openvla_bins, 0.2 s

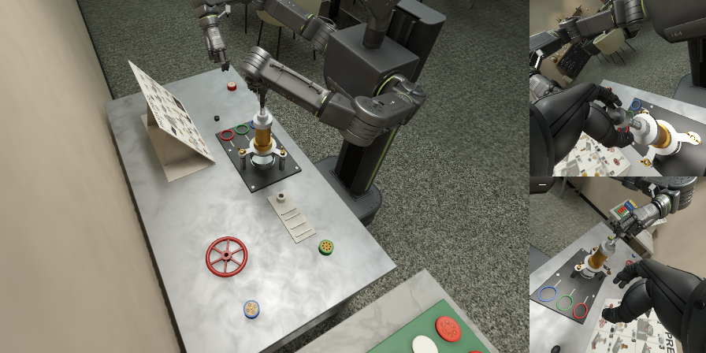R -147 -392 1037, 0 60 80, 39 74 -56, 45, tips 13 10 104, 20 68 106, 5 68 105, -8 34 55, -17 33 50. L -8 -245 939, 1 60 80, 2 80 -60, 48, tips 13 -9 104, 20 -70 105, 5 -70 105, -8 -34 54, -18 -33 48. Base. Camera 916, 0 -60 -80

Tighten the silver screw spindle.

128 128 128 128 128 128 145 128 128 128 128 128 128 128 128 128 128 128 128 128 128 128 128 128 128 128 110 104 152 128 128 128 128 128 128 128 128 128 128 128 129 128 128 129 128 128 128
